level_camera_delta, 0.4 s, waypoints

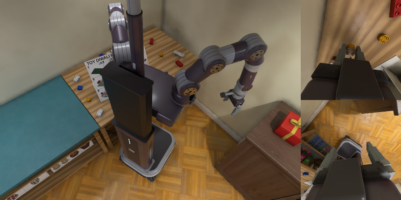R 497 1014 625, 0 100 0, 26 0 -97, 94. L -237 1086 1250, 1 100 1, 83 0 -55, 31. Base. Camera 1148, 0 83 55, 100 0 0

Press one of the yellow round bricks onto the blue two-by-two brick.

R500500500 L406469440499519501469 B500500500
